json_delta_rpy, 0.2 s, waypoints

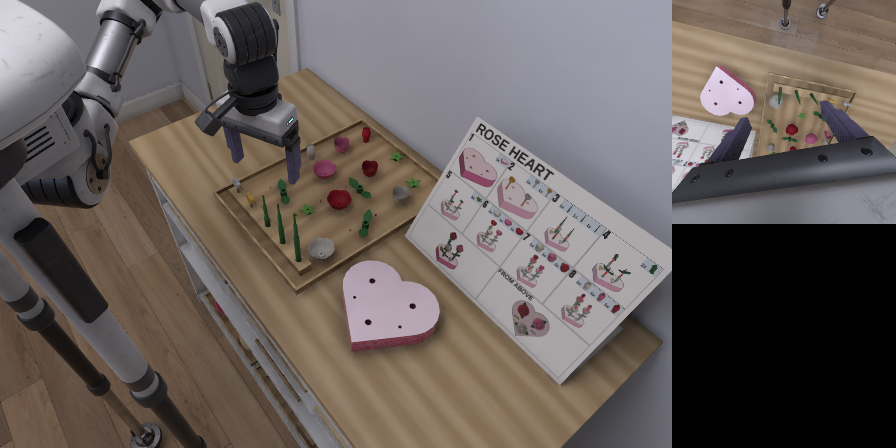R 439 -223 314, 0 0 -100, -8 100 0, 97. Base. Camera 3 -637 858, 55 35 -76, 54 -84 0

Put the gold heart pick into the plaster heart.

{"arm": {"position": {"x": 17.1, "y": 23.6, "z": -21.7}, "rotation": {"roll": 0.0, "pitch": 0.0, "yaw": 8.6}, "grip": 0.59}, "base": {"forward": -0.7, "left": -0.4, "turn_left": 0.0}}
